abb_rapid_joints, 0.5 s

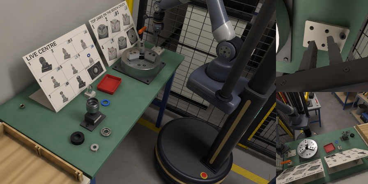R joints -2 47 80 1 54 -44, 558 16 107, 0 1 -100, 71 -70 -1, 22. Torso joints 529. Base. Camera -291 1123 863, 47 -57 -67, -70 -71 11
MoveAbsJ [-1.5,46.8,79.7,0.7,53.5,-44.4], vmax, fine, tool0;
g_MoveTo 21.8;
Set_torso [528.6];
Set_base [0.0,0.0,0.0];

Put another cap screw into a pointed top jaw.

MoveAbsJ [4.4,53.8,76.9,0.2,49.5,-80.4], vmax, fine, tool0;
Set_base [0.1,-0.2,0.0];
